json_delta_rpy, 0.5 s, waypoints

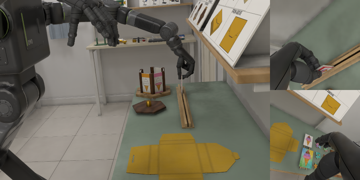R 360 -331 1162, 0 0 -100, 97 -26 0, 96, tips 15 -12 123, 21 106 124, 4 106 125, -13 107 122, -28 104 102. L 614 306 872, -25 0 -97, -97 1 25, 0, tips 15 -35 125, 21 -48 120, 5 -48 119, -9 -38 59, -21 -38 54. Camera 522 -1020 1259, -10 95 -31, 99 7 -9

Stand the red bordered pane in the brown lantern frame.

{"right": {"position": {"x": -0.4, "y": 0.3, "z": 0.2}}, "left": {"position": {"x": -59.4, "y": -2.5, "z": 136.0}, "rotation": {"roll": -0.2, "pitch": -0.1, "yaw": -12.1}, "thumb": {"thumb_x": 1.9, "thumb_y": -17.4, "thumb_z": -5.8}, "index": {"index_x": -1.0, "index_y": 6.5, "index_z": -3.5}, "middle": {"middle_x": -0.3, "middle_y": 5.6, "middle_z": -3.6}, "ring": {"ring_x": -0.2, "ring_y": -0.1, "ring_z": -0.1}, "little": {"little_x": 0.4, "little_y": -0.2, "little_z": 0.7}}}
